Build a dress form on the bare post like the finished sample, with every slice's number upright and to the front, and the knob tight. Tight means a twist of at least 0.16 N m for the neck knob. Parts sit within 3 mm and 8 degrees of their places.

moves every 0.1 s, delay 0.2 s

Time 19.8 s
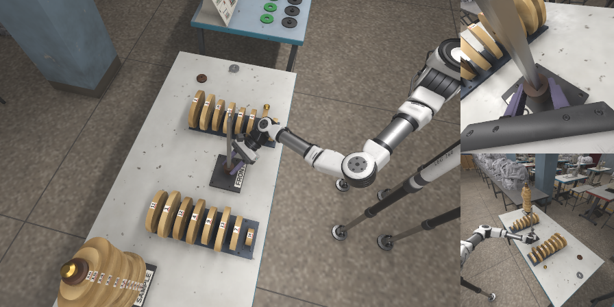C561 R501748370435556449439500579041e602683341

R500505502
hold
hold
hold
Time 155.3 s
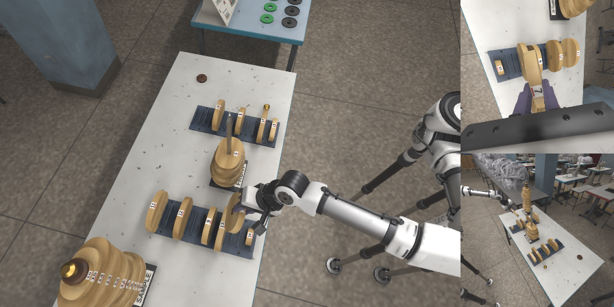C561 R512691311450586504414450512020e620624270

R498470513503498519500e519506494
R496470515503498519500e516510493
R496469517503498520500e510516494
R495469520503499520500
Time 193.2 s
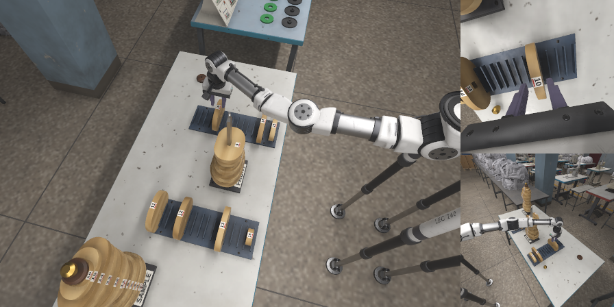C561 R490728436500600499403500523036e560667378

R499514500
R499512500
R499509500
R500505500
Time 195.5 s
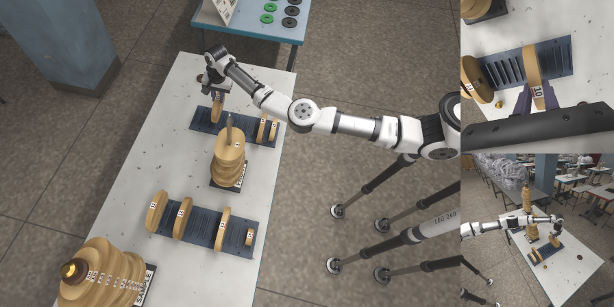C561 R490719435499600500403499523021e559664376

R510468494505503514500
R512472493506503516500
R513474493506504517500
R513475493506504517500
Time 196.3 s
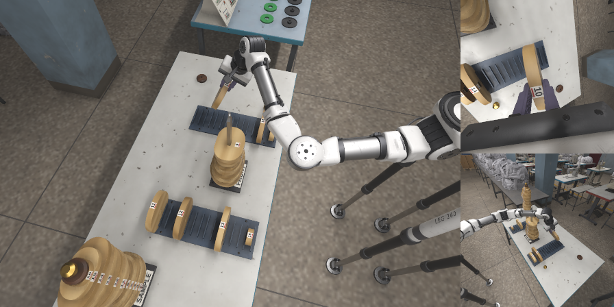C561 R498694431460591514414458528021e556665344

R513472487506503518500
R513472486506502518500
R512471484507502517500
R511471481507502517500
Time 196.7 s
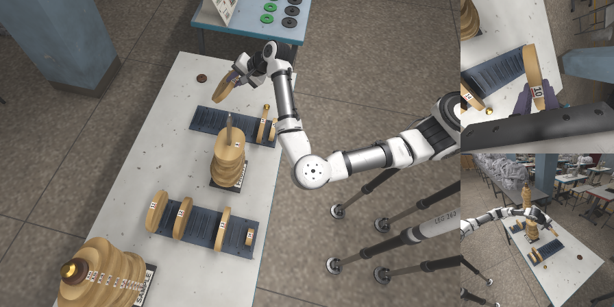C561 R503684427443579523426438527021e559666330

R511470478507502518500
R511470476507501518500
R511470474507501517500
R510470471508501517500e521508465
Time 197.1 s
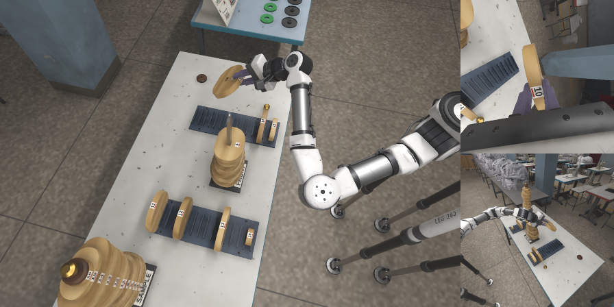C561 R509671418424557532447418521021e563668317

R510469469508500518500
R511468468508500518500
R511468467508500517500
R510470464507499517500
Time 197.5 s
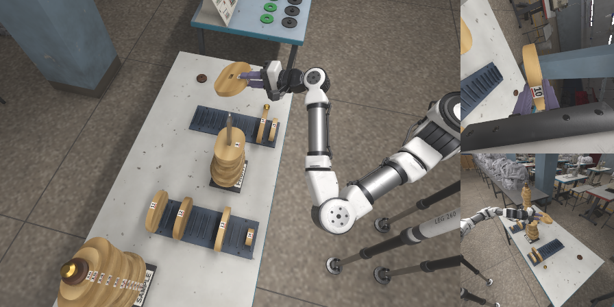C561 R513658407413533537469406513021e572672303

R507473461507497516500
R503481461505496513500
R499490462504495509500e532516478
R496499464502494506500
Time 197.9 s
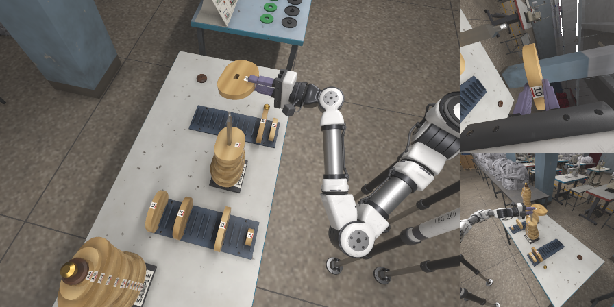C561 R517647392408509537491400503021e584679291

R494504465501493504500
R492507466501493502500
R491508468501493501500
R492506475501494501500
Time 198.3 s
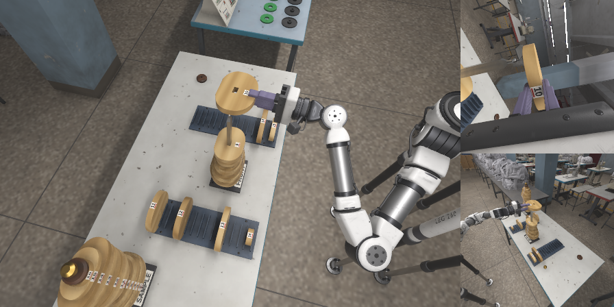C561 R516646377404501529499400500021e597685284

R495504484500496501500
hold
hold
R500500500
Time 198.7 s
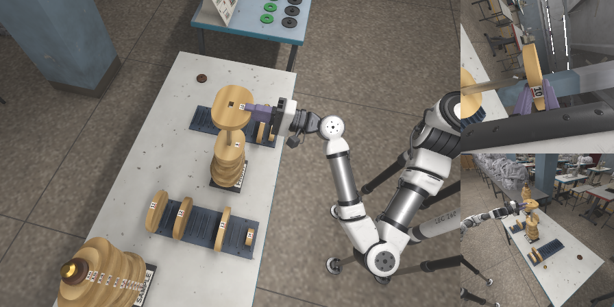C561 R514648369403500523500400499021e604689281

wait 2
R500499500
R500500500
R499503500
R497507499
R497511499
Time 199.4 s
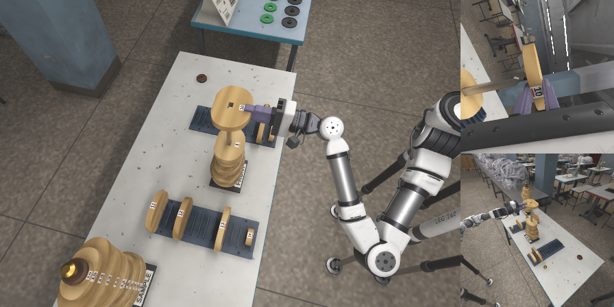C561 R513649368403500522500400500021e604689281

R499513499
R500514501
R500513500
R499514500
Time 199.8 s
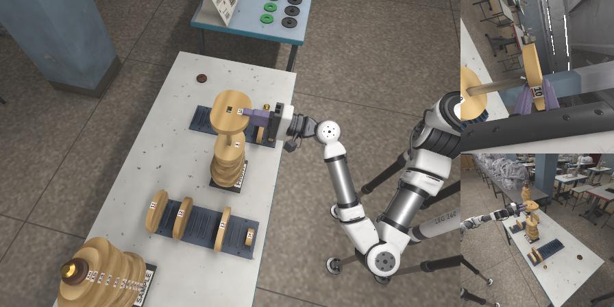C561 R513653368403500522500400500021e606693282

R500514499
R500514500
R500515501
R499520501
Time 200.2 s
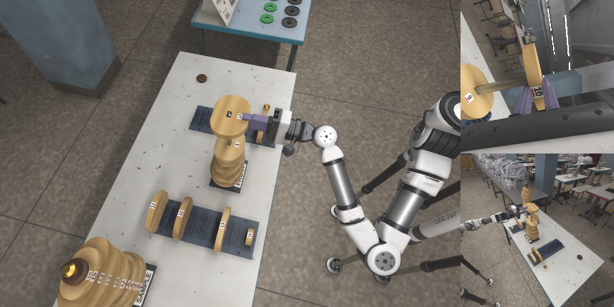C561 R512659368403500522500400500021e609697283

R499526501
R500534500e521520505
R500539500
R499540500
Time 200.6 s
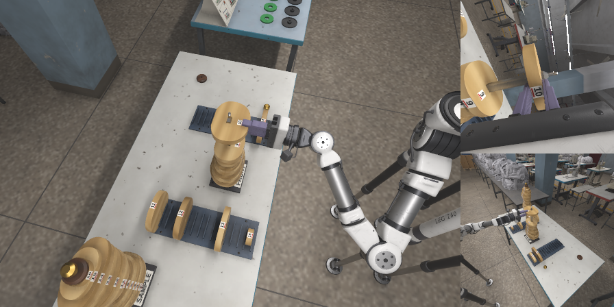C561 R513668368403500522500400500021e614703285

R499537499
R499531500
R499523500
R499516500
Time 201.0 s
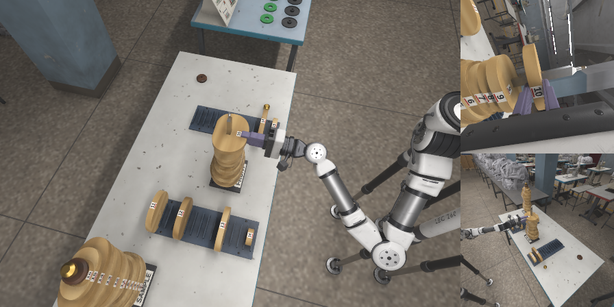C561 R512683368403500522500400500021e624712288

R499511500
R499506500
hold
hold
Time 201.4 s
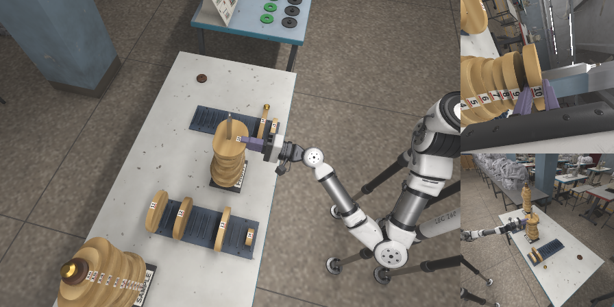C561 R512690368403500522500400500021e628715290

hold
R499500500500500500515
R499500500500500500504
hold
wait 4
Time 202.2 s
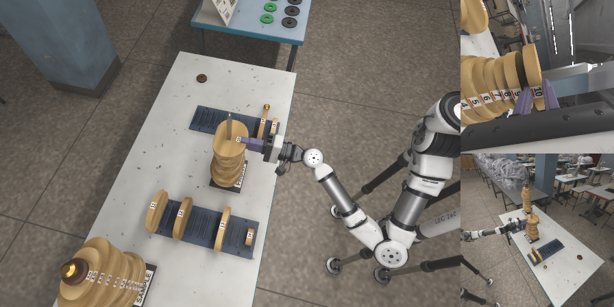C561 R512690368403500522500400500024e628715290

hold
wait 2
R504499500
R508499499
R511499498
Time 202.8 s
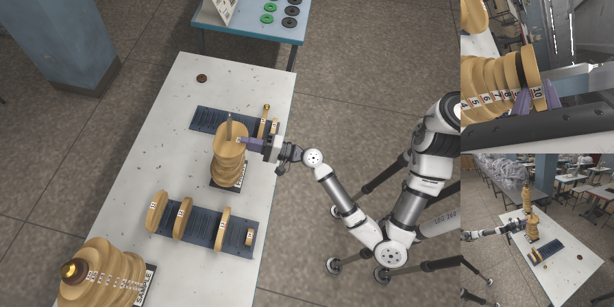C561 R512690368403500522500400500025e628715290

R511498497
R512498497
R512499497
R513499497
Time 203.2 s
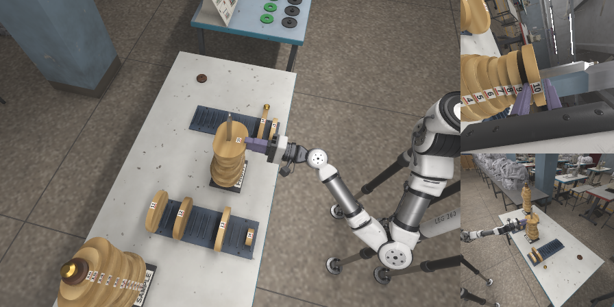C561 R516690367403500522500400500026e631715289

R512499496500500500510
R508502494500499497500
R503503489500498495500
R499505483499497491500
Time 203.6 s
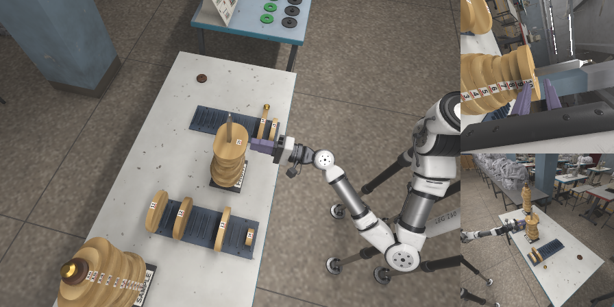C561 R521690366403500522500400500025e636715288

R497507477498495488500
R496508472498494485500
R496508469498493484500
R496509468498493483500
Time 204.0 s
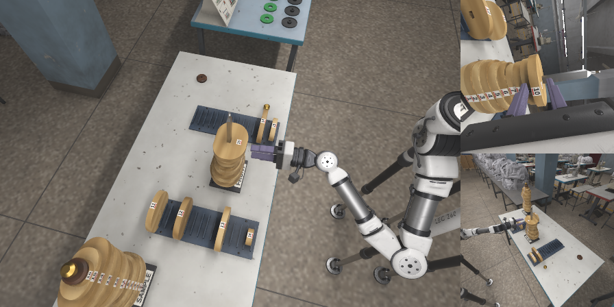C561 R521692359402514517486401501035e635708283

R496509468498492482500
R496510467498492482500
R497509469497493483500
R497508473498494485500
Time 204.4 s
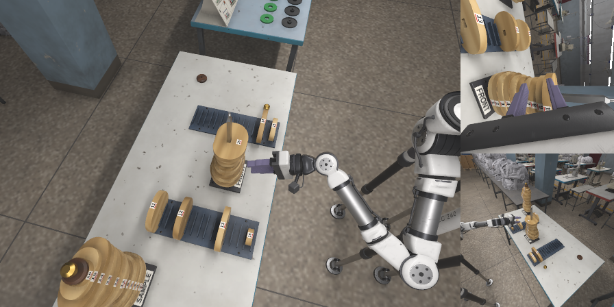C561 R520696346407537507463407500035e632697275

R497506478498495487500
R498505484499496491500
R498503490499497495500
R499502495
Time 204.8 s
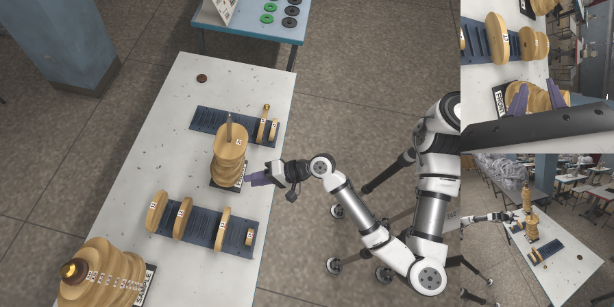C561 R519699335416555499445416499035e628686270

R499500498500500499500
R500500500
hold
hold
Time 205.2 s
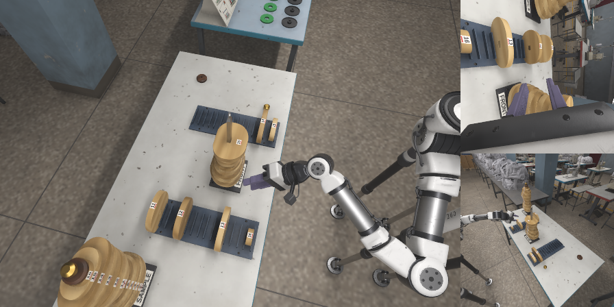C561 R518699334418557497443418498035e627684270

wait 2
B504504500
B510512500
B518522500
B524530500
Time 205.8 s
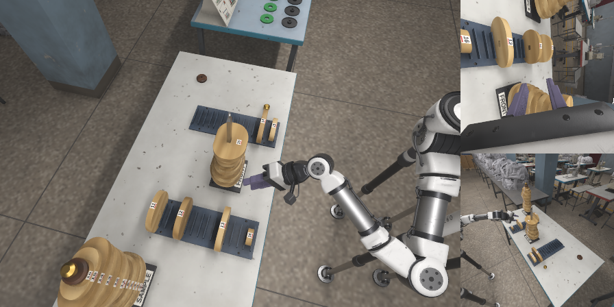C561 R518699334418557497443418498035e626684269

B529535500
B531539500
B532540500
B531538500
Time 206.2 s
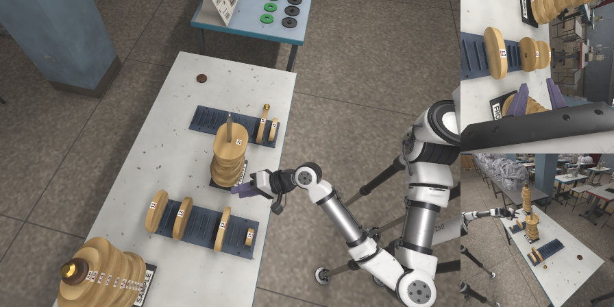C561 R509699327418557497443418498035e615684261

B528534500
B523528500
B516520500
B509511500
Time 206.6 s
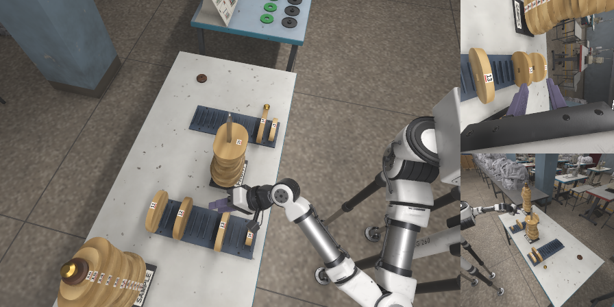C561 R493700314418557498443418498035e600684249

hold
hold
hold
hold
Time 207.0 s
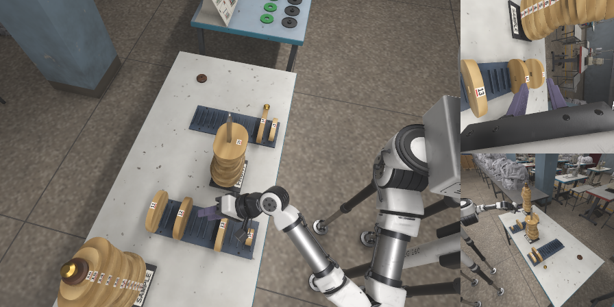C561 R485700308418557498443418498035e594684244

hold
hold
hold
R497501501500500499500
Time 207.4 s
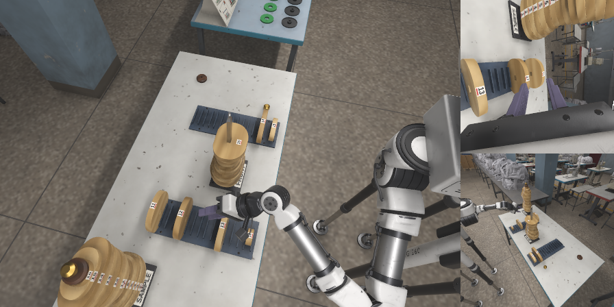C561 R486699309418557497443418498035e594684245

R494502502500501497500
R488505504499502493500
R483507506498503490500
R476509508498504486500
R472510510498504484500
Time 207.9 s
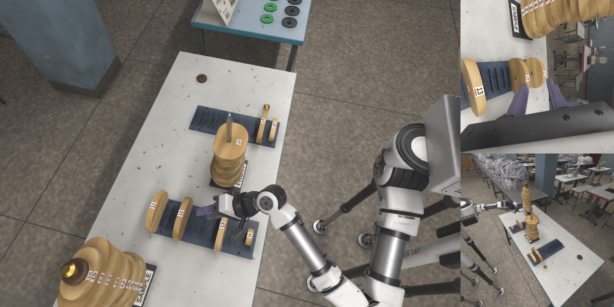C561 R483700309421561498439421499035e590682245

R469511511498504483500
R469512512498505482500
R469511511498505482500
R470510511498505482500
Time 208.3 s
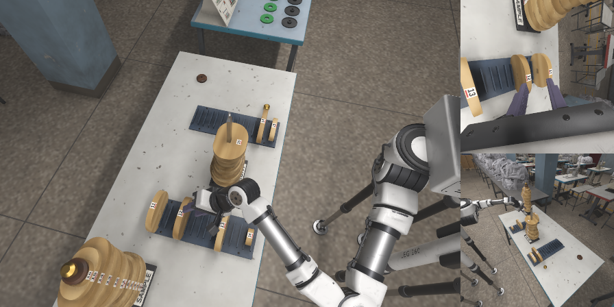C561 R474704312433574500426433504035e573674249

R470509510498505483500
R470509510497505483500
R470510511497504483500
R470510511498504482500
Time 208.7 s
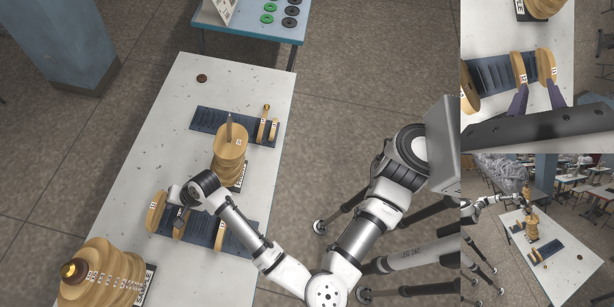C561 R460709317457590503411457511035e555667259

R471511510498504483500
R472511509498504484500
R476512508498504487500
R481514506498503489500
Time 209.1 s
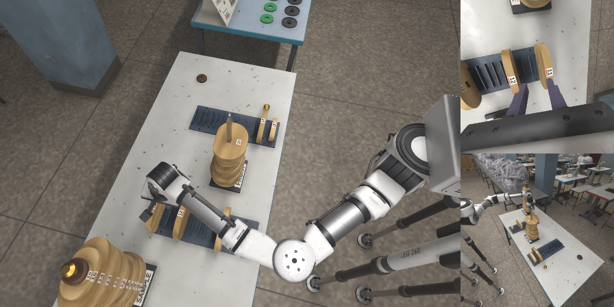C561 R448713321481598502404481518035e539662276

R487518503498501493500
R491521502498500495500
R494520500
R496515500499500499500
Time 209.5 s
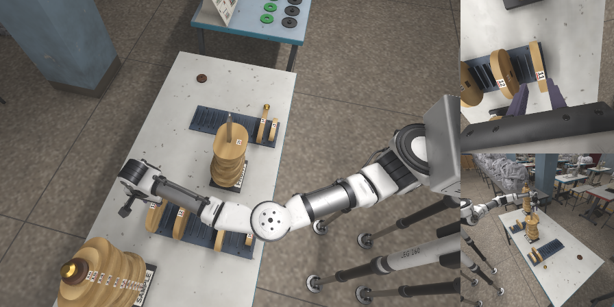C561 R441718324496600501403496523035e528661296

R498508499
hold
hold
hold
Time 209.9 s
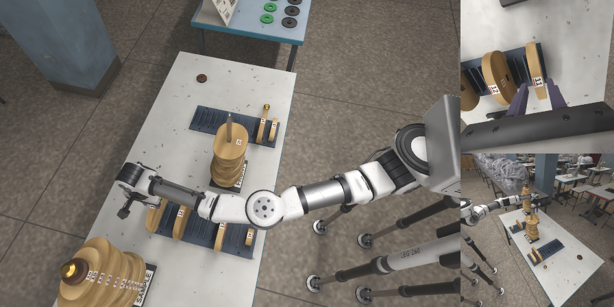C561 R438725324500600500403500523035e526663302

R499504500
R499508500
R499513501
R499515501e500503504
R500515501
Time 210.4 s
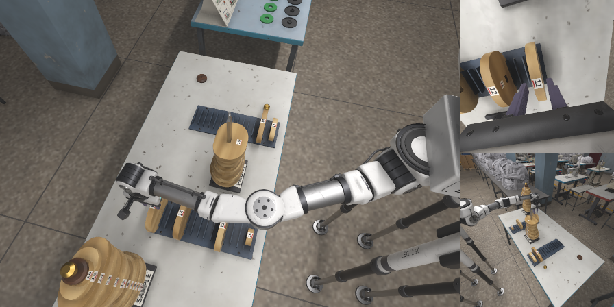C561 R438727324500600500403500523035e526663303

R500512499
hold
hold
R500500500
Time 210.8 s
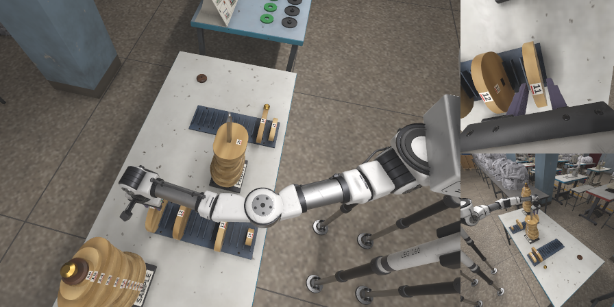C561 R438732324500600500403500523035e526665304

R500500500500500500465
hold
hold
hold
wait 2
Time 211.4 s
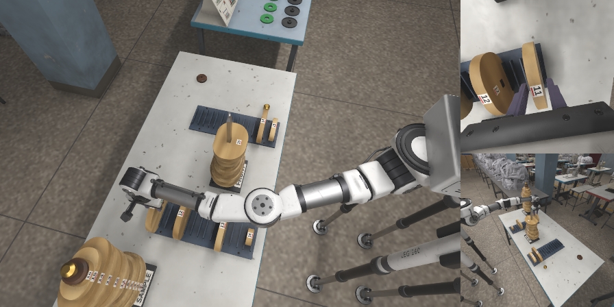C561 R438733324500600500403500523035e526665304

hold
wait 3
R500495500
R500488500
R500477500
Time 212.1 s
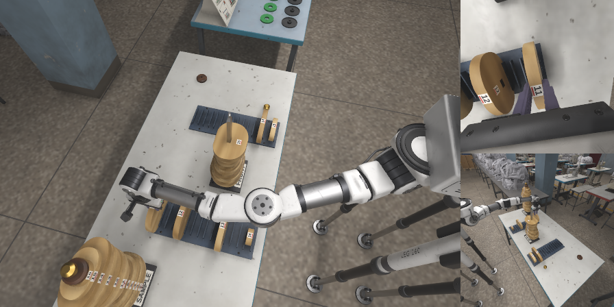C561 R438733324500600500403500523021e526665304

R500468500
R500461500
R500458500
R500457500
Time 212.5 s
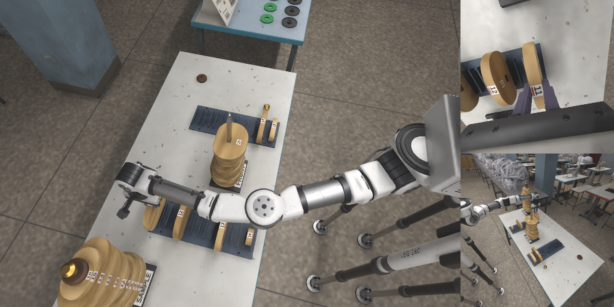C561 R438723324500600500403500523021e526662302

R501457500501500501500e499477494
R504458501501499504500
R508460502501498509500
R511464503502497514500
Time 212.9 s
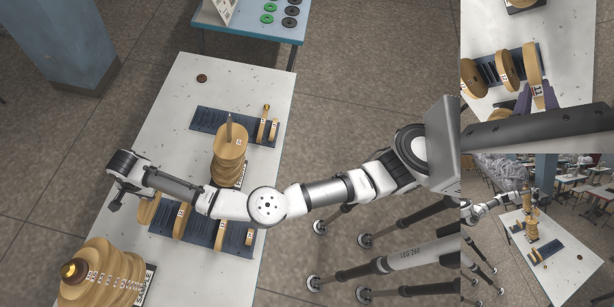C561 R438706324499600500403499523021e526654301

R514471503503497517500
R515475503503497518500
R515477504503497518500e525500459
R515476504504496519500
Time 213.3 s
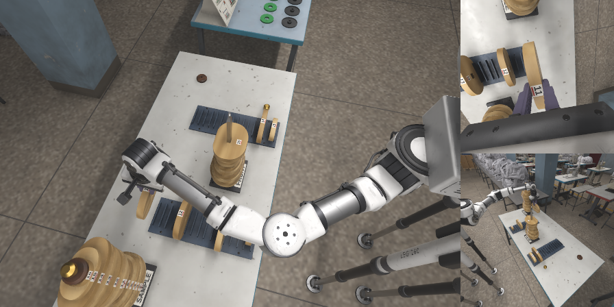C561 R443693325478598502404478519021e533650284

R516475504504496519500
R517475504503496519500
R517476504503497518500
R517476505503497518500e520500478
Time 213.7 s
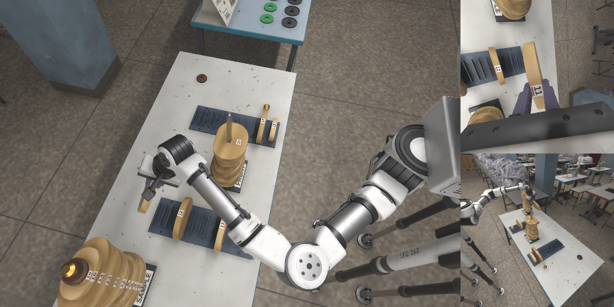C561 R449683327453588503413453512021e543651269

R517475505503497519500e519500480
R517475505503496519500e518501482
R517476504503496518500
R515477503503497516500
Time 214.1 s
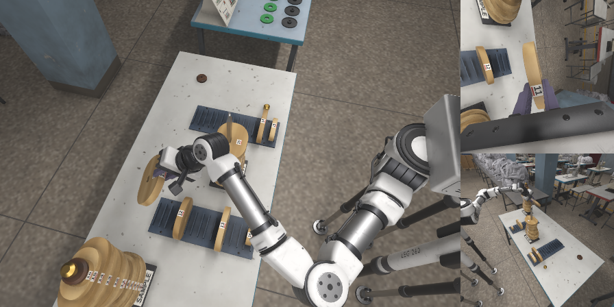C561 R456673329431573503428431506021e552651260

R513480503502498514500
R509486502501498510500
R505491501501499506500
R502496500
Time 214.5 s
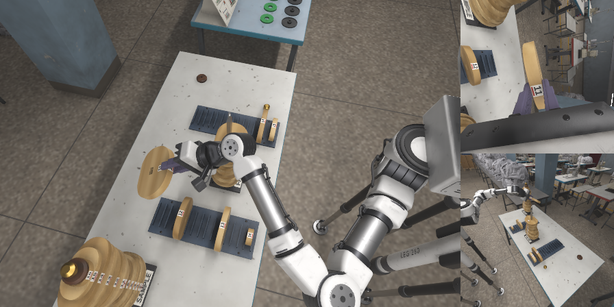C561 R461665330418558502442418501021e557653255

R501498500500500502500
hold
hold
hold
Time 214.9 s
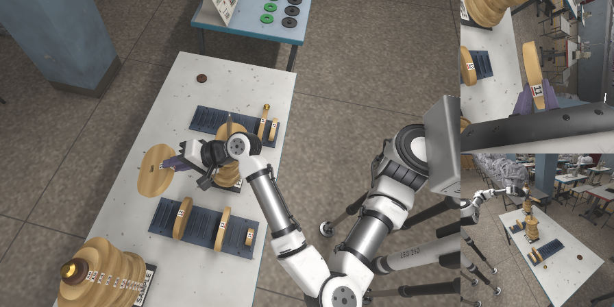C561 R462663331415553502447415500021e558654255

B496501500
B485506500
B470514500
B457520500
B450524500
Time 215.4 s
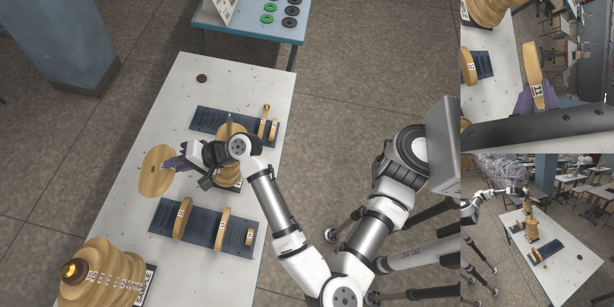C561 R464663330415553501447415501021e560654253

B451523500
B458520500
B471513500
B487506500
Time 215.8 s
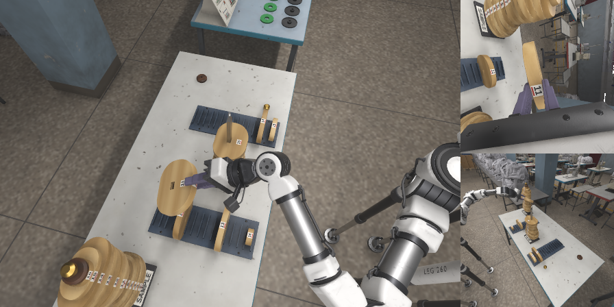C561 R478663318415553502447415501021e576654241

hold
hold
hold
hold
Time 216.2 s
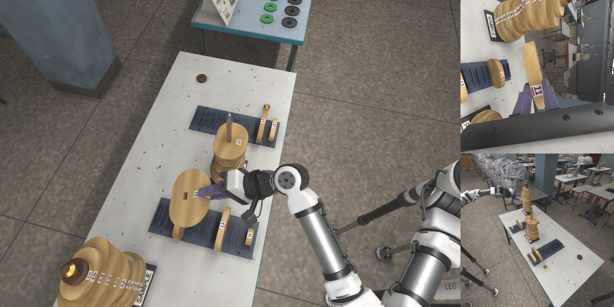C561 R487663311415553502447415501021e583654235

hold
hold
hold
hold
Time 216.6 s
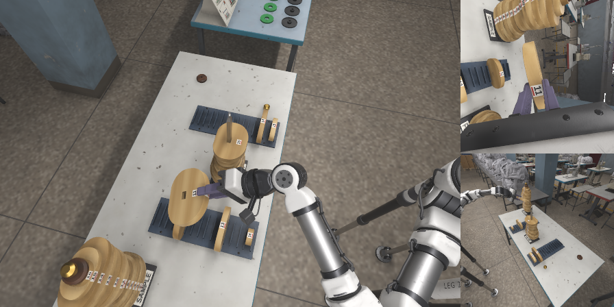C561 R486663312415553502447415501021e582654236

R503497503500500502500
R506494508500500504500
R511490516500499508500
R516485523500499511500
